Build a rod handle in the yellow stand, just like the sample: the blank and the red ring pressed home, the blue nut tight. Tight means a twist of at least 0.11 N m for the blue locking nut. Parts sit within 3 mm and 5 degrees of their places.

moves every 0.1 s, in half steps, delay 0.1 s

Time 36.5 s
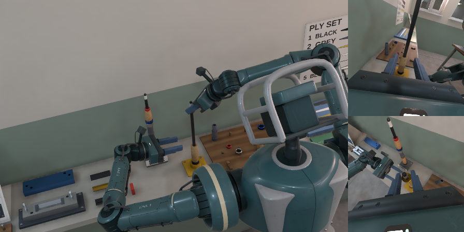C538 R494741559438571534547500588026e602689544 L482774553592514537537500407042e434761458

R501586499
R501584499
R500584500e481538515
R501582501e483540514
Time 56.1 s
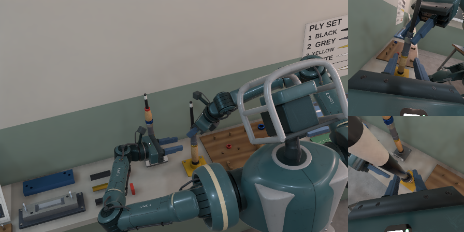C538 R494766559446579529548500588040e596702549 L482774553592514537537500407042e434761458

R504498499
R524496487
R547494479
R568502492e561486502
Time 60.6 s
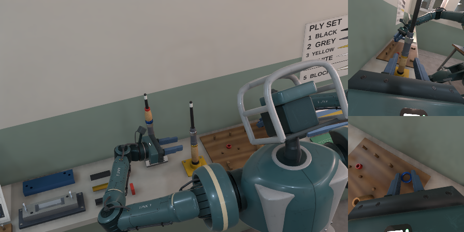C538 R567801609438571534548500588028e653732546 L482774553592514537537500407042e434761458

R439426461e479434507
R437426458e475438505
R438428457
R435428457
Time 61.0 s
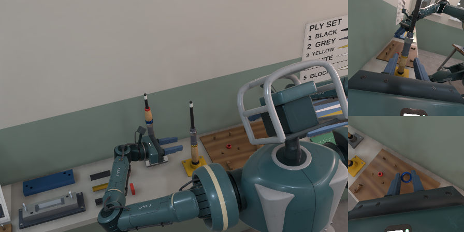C538 R557787602438571534548500588028e649718547 L482774553592514537537500407042e434761458

R435430457
R435430457
R435428457e459452501
R435430457e456450498
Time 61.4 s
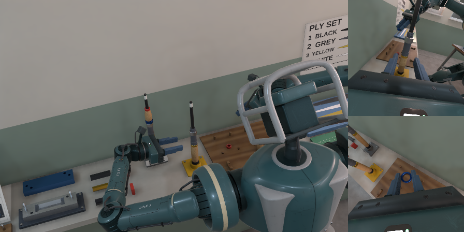C538 R541769591438571534548500588028e642708548 L482774553592514537537500407042e434761458

R435430457
R435430457
R435428457
R435428457
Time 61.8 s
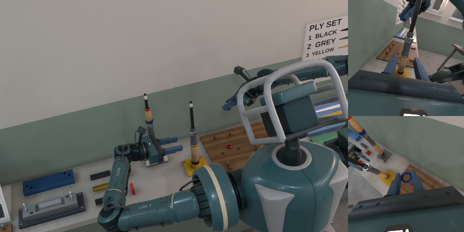C538 R529756583438571534548500588028e632697547 L482774553592514537537500407042e434761458

R435428457
R435430457e444456483
R435430457
R435432457
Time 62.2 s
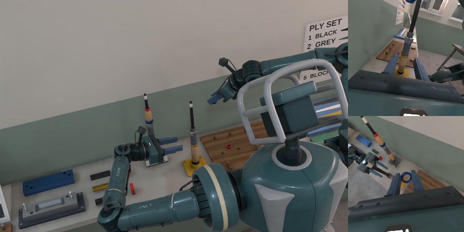C538 R515740573438571533547500588028e621688544 L482774553592514537537500407042e434761458

R434434458
R438446460
R451478467501500501500
R468510479
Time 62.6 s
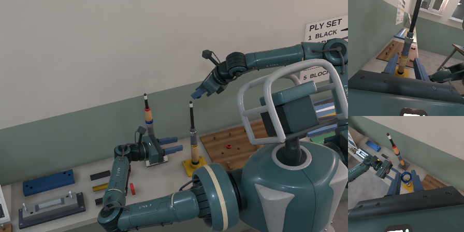C538 R499724562438571533547500588028e608682540 L482774553592514537537500407042e434761458

R483516491
hold
R500502500
hold
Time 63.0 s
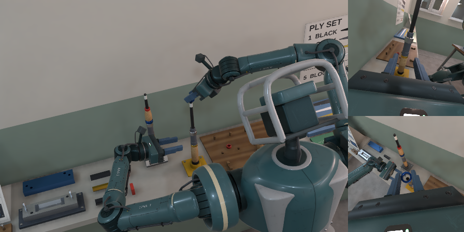C538 R495726559438570534547500588028e603682539 L482774553592514537537500407042e434761458

hold
R500504500
R499510499
R499516499
R500520500
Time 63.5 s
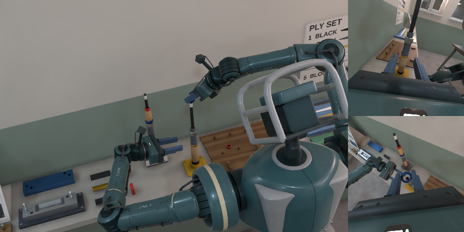C538 R495727559438571534547500588028e603682539 L482774553592514537537500407042e434761458

R500528500
R500538500
R500554500
R501568501e486510506
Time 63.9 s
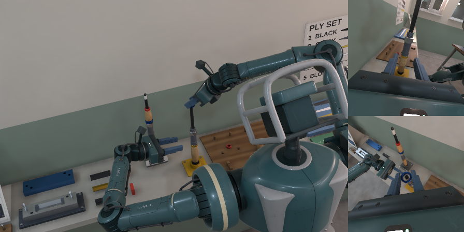C538 R494733559438571534547500588028e603683540 L482774553592514537537500407042e434761458

R501578501
R500574500
R501564499
R500552500
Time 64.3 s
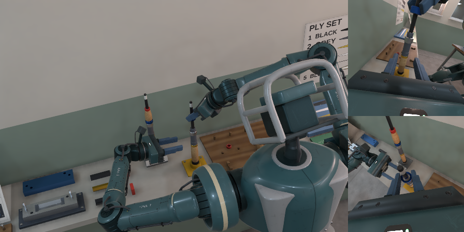C538 R494749559438571534547500588028e600686542 L482774553592514537537500407042e434761458

R500534500
R500522500e493504501
R500516500
R500516500
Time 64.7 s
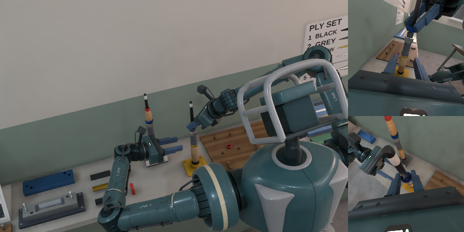C538 R494757559438571534548500588028e597689543 L482774553592514537537500407042e434761458

R500512500
R500508500
hold
hold
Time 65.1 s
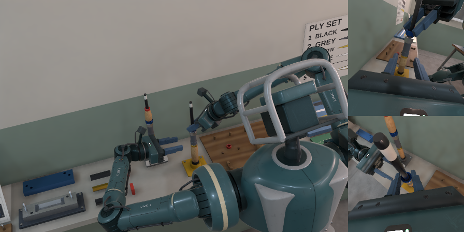C538 R494760559438570534547500588028e597690544 L482774553592514537537500407042e434761458

hold
R500504500499500499514 L523500509
R500504500499500499509 L545500517
R501504499501492501500 L555500522
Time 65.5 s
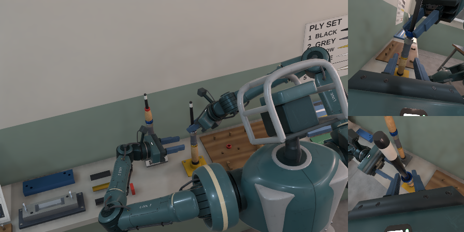C538 R494760559438571534547500588036e597690544 L485774554592514537537500407042e435762458

R501502499503484506500 L555498519
R503504497504476510500 L551498517
R503504497504470513500 L542500514
R504506499504468513500e531514512 L524500510
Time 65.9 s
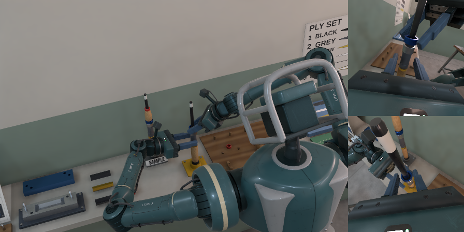C538 R495761558430567526535500594037e600693546 L497774559592514536537500407042e437764463

R504506499503468511500 L508500503500500500472
R503506497501470510500e510494499
R500502500501476510500e517518511
R500502500501480510500e539568534
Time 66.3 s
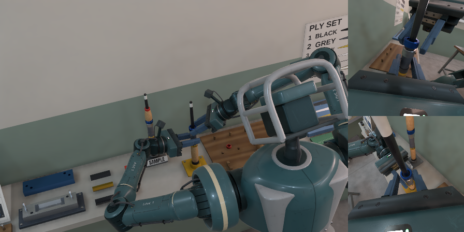C538 R495762558420560510512500599037e605694547 L499774559592514537537500407023e438765465

R501504499501476510500
R504504499500472511503
R504504499500470511500
R504504501501470513496
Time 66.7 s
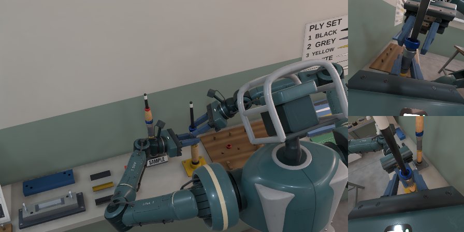C538 R496763558416554497497501600039e614714555 L499774560592514537537500407022e438765465

R504504501500474511500
R501504501500480508500
R500502500500488506500
hold
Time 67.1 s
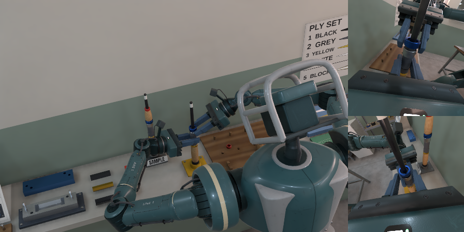C538 R497764559414547480477500597035e618734557 L499774560592514537537500407022e438765465

hold
R499498507
R494496511
R476496504
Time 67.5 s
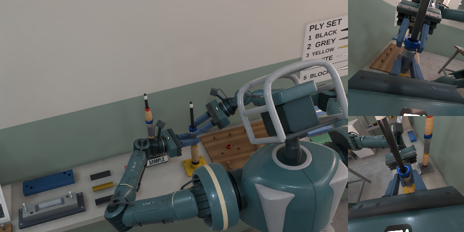C538 R497764559414547479477500597035e617736556 L499774559592514537537500407022e438765465

R456498495
R446498491
R451498490
R472500483
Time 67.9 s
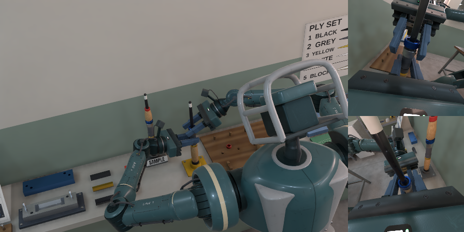C538 R489763558414547479476500597036e610736556 L498774560592514537537500407022e438765465

R497500477
R526500486
R545500503
R554502509
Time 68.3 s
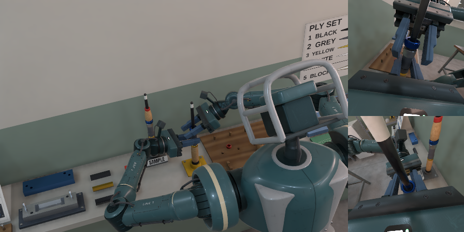C538 R489763555414547480477500597036e609734556 L499774559592514536536501407022e438765465

R551502509
R528500517
R503500523
R474502514
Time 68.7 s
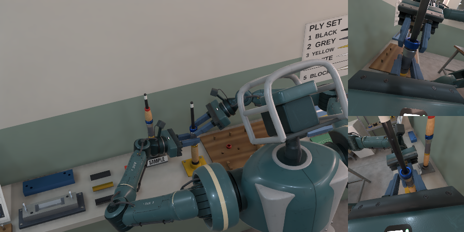C538 R497763559414547479477500597035e618736556 L499774559592514537537500407022e438765465

R455500497 L499500501500500500500
R446500491 L501500499
R449500488
R472500483
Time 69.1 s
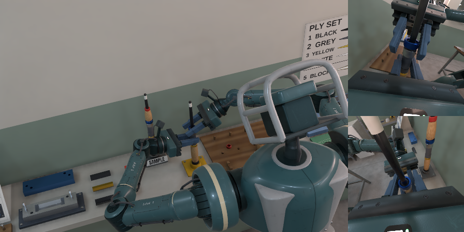C538 R489763558414547479476500597036e610736556 L498774560592514537537500407022e438765465

R497500477
R527500487
R547500502
R555500508
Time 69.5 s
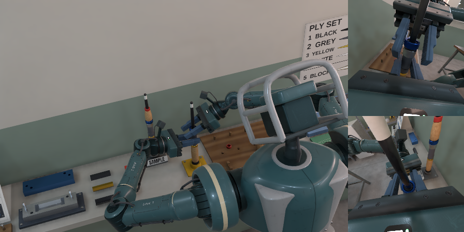C538 R489763555414547480477500597036e609735556 L499774559592514536536501407022e438765465

R551500509
R528502517
R503502523
R474500514
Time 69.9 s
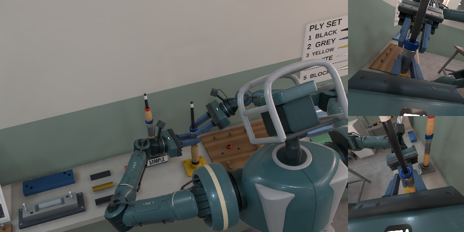C538 R497763558414547480477500597035e618736556 L499774559592514536537500407022e438765465

R455500497e455488502
R446500491e448488501
R449498488
R472498483
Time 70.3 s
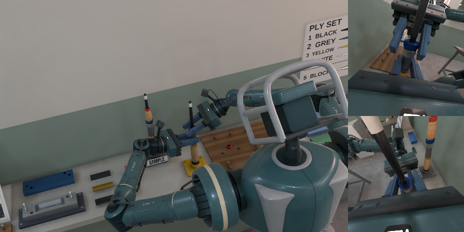C538 R488763558414547479476500597035e610735556 L498774560592514537537500407022e438765465

R497500477
R527502487
R545500503
R555500508
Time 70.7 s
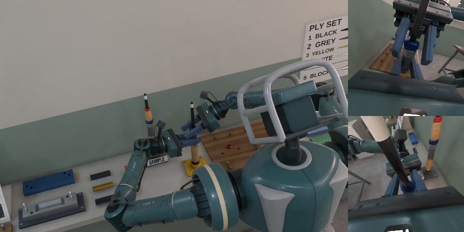C538 R489763555414547480477500597036e609734556 L499774559592514536536501407022e438765465

R551500509
R528500517
R503500523
R474502514
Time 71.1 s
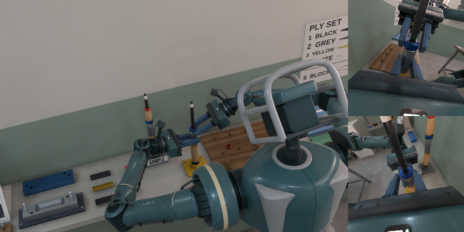C538 R497763559414547479477500597035e618735556 L499774559592514537537500407021e438765465

R455500497
R446500491
R449500488
R472500483
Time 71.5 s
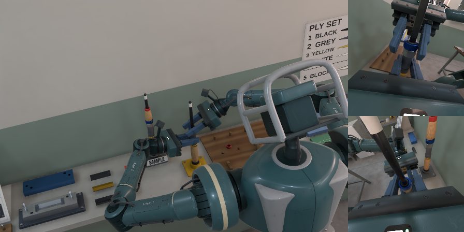C538 R488763558414547479476500597036e610736556 L498774560592514537537499407021e438765465

R497498477
R526500486
R545500503
R555502508
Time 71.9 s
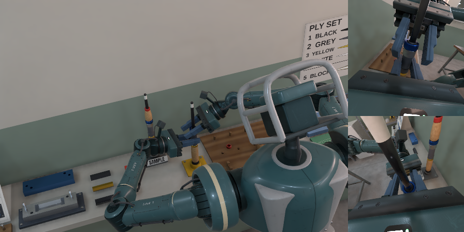C538 R488763555414547480477500597036e609734556 L499774559592514536536501407021e438765465

R552500507
R531500503
hold
R503502497
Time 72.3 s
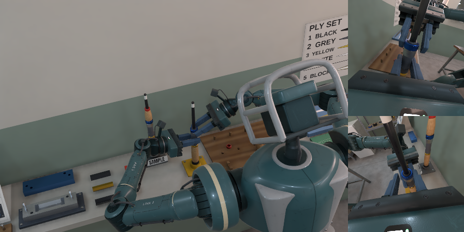C538 R497763557414547480477500597036e618735556 L499774559592514536536500407022e438765465

hold
R500500497
R489496500
R477492503
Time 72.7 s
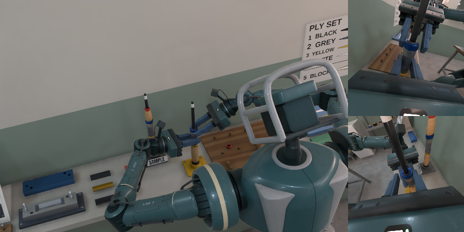C538 R497763557414547480477500597036e618735556 L499774559592514536536500407021e438765465

R480494503
R493498501
hold
R500498500500500500488
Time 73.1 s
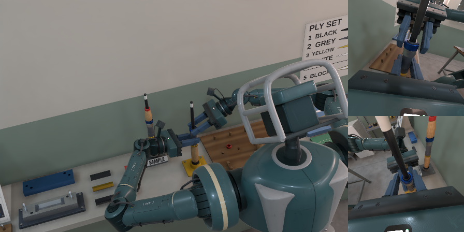C538 R494762557414547479477500597035e615735557 L499774560592514537537500407021e438765465

hold
hold
hold
Re503488500
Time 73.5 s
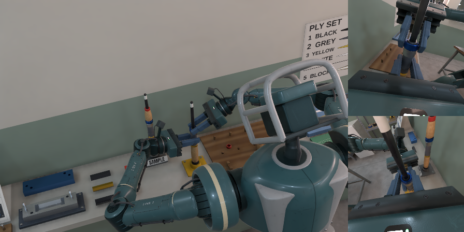C538 R494762558414547479477500597028e615735557 L499774559592514536537500407021e438765465

R500500497e499470501
Re497454500 Le499498501
Re496448499
Re494452497
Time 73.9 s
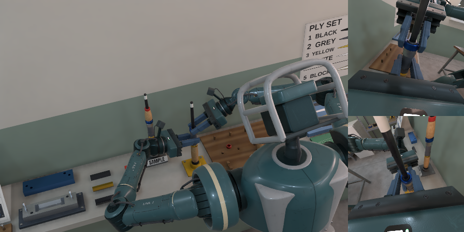C538 R494762558414547480477500597028e615729557 L499774559592513536537500407021e438765465

Re489458497
Re487456496
Re489458494
R501502499e486464494
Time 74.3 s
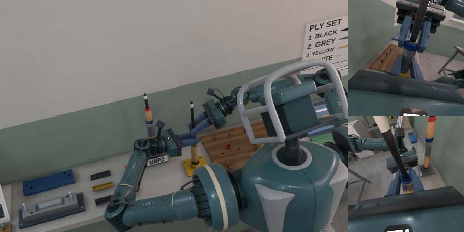C538 R494762558414547480477500597028e613720556 L499774559592513536537500407021e438765465

Re487464493
Re487468493
Re486466491
Re485466490
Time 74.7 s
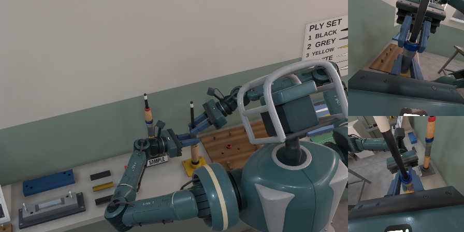C538 R494762558414546480477500597028e611712555 L499774559592514536537500407021e438765465

Re485468490
Re485470490
R501502499501508499500
R500502500501520499500
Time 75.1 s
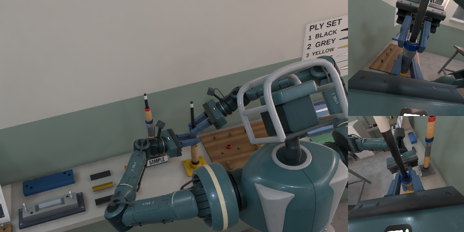C538 R494762558414547480478500597028e607706552 L499774559592514536537500407021e438765465

R499502501499530499500
R500502503499534499500
R500500503500536500500
R500500503500538500500
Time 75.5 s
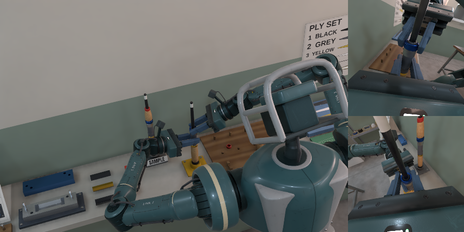C538 R494762558412547500499500600028e609703552 L499774559592514536536500407021e438765465

R501500501500538500500
R501500501500536500500
R501500501499538501500e482502498
R500500503499538501500
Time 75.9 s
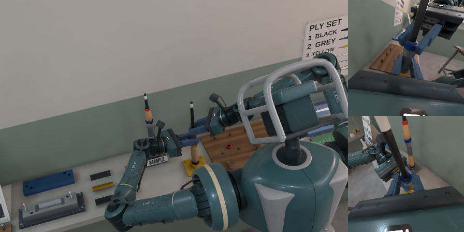C538 R494762559414547521524499597029e607701551 L499774559592514536536501407021e438765465

R500500503500536500500
R500500503500536500500
R500500503500538500500
R500500503500536500500
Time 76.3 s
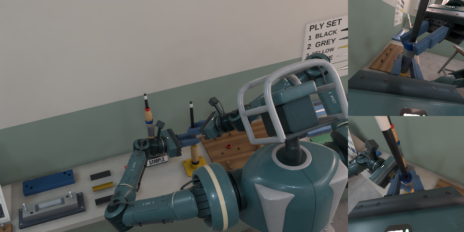C538 R494762560423547544550500587028e601701550 L499774559592514536536500407021e438765465

R501498501500528500500
R501498501500518500500
hold
hold
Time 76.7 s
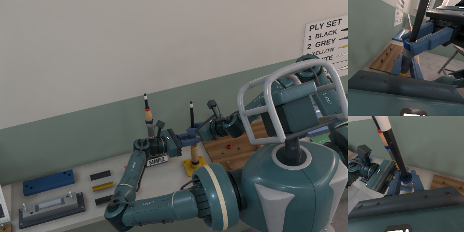C538 R495762560435547559567500574028e593700548 L499774559592514536537500407021e438765465

R500500500501502501515 L500500500500500500520
hold
hold
hold
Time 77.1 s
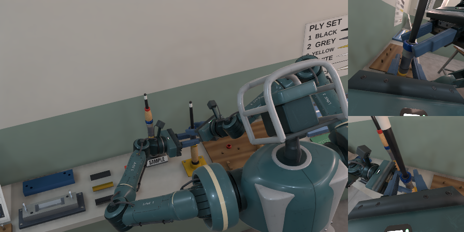C538 R495762560435547560568500574043e593700548 L499774560592514536536500407035e438765465

L500502500
hold
R503498497
R520496480
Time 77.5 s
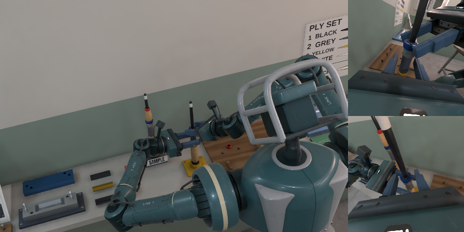C538 R495762560435547560568500574043e593700547 L499774560592514536537500407041e438765465

R543496466499500499503 L496500499
R568506475497496497500 L479500493
R583522496494492494495 L459500484
R589538516493490490500 L444500480
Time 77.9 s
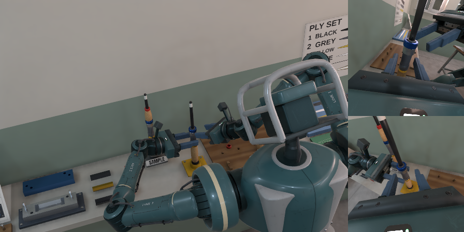C538 R506763555434549558566500575046e599698548 L495774558592514536537500407041e437765464

R589546530492490489500 L437500478
R590548537492490489500 L445500481
R592548539492490489500 L462500487
R592548536492488489500e599522489 L482500493
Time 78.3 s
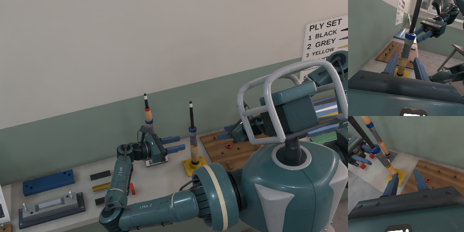C538 R523771561435556551561499579041e620701551 L484774554592514537537500407041e435762459

R590548537492488489500e603538485
R590548537492490489500e601542480
R590548537492490489500e588536472
R589546536492490489500e571522469
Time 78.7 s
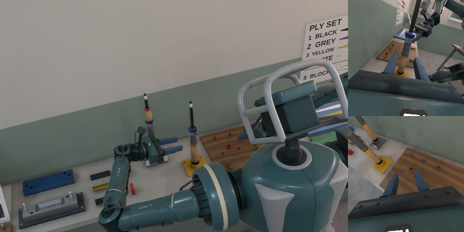C538 R545783571436565540553499585041e642708548 L482774553592514536537500407041e435762458

R582544535493490490500e554512472
R559540526e534514483
R535536516499496496500e521522493
R516522507e511518497
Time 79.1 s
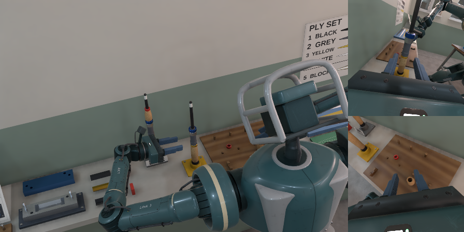C538 R561792577437570534548500588041e655712542 L482774553592514536537500407041e435762458

Re504506499
hold
hold
R499518499
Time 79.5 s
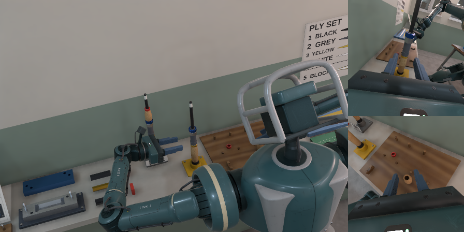C538 R562794578438571533547500588041e656714542 L482774553592514536537500407041e435762458

R497536497e506548506
R499546499e506556506
R500544500e500544506
R500534500
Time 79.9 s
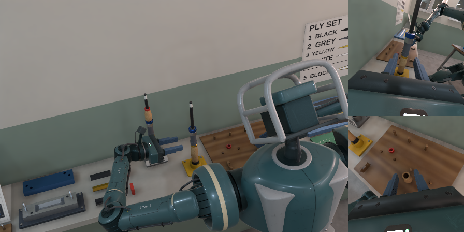C538 R561802578438571533547500588041e657722543 L482774553592514536537500407041e435762458

R500524500
R500512500
hold
hold
